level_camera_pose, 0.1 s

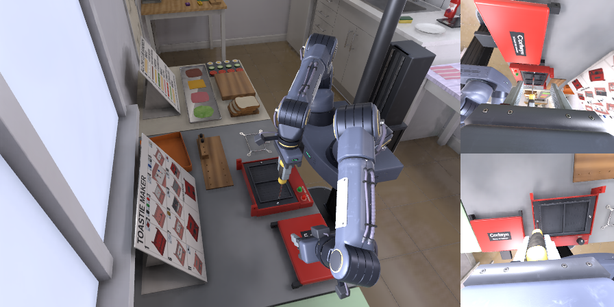R 163 664 617, 0 100 0, -21 0 98, 29. L 197 685 403, -15 71 69, -98 0 -21, 56. Base. Camera 1691, -1 69 73, 100 1 0
R541666404500600500479500598029 L549671351485571569402500479056 B500500500

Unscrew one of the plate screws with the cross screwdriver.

R540666404500600500479500598000
